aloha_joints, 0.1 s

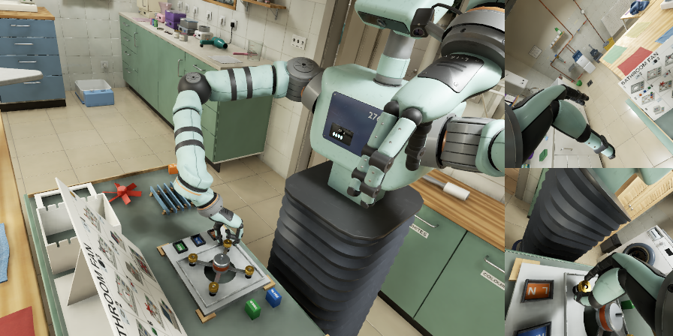R joints 73 48 -94 95 140 -66 -75, 362 -107 905, 1 0 -100, -71 71 0, 14, tips 13 20 105, 13 58 106, 5 37 60. L joints 106 74 -62 90 123 -110 76, 511 266 1368, 0 0 -100, -100 0 0, 81, tips 13 10 103, 18 -89 104, 3 -90 105. Torso joints 337. Base. Camera 797 367 1512, -62 -60 -51, -75 65 14
[1.844, 1.299, -1.075, 1.572, 2.154, -1.915, 1.325, 1.00, 0.013, 0.010, 0.103, 0.018, -0.089, 0.104, 0.003, -0.090, 0.105, 1.283, 0.831, -1.639, 1.652, 2.448, -1.153, -1.304, 0.18, 0.013, 0.020, 0.105, 0.013, 0.058, 0.106, 0.005, 0.037, 0.060, 0.337, 0.000, 0.000, 0.000]

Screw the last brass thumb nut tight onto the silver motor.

[1.845, 1.300, -1.075, 1.574, 2.156, -1.916, 1.328, 1.00, 0.013, 0.010, 0.103, 0.018, -0.089, 0.104, 0.003, -0.090, 0.105, 1.312, 0.718, -1.633, 1.539, 2.535, -1.461, -1.470, 0.18, 0.013, 0.020, 0.105, 0.013, 0.058, 0.106, 0.006, 0.037, 0.061, 0.337, 0.000, 0.000, 0.000]
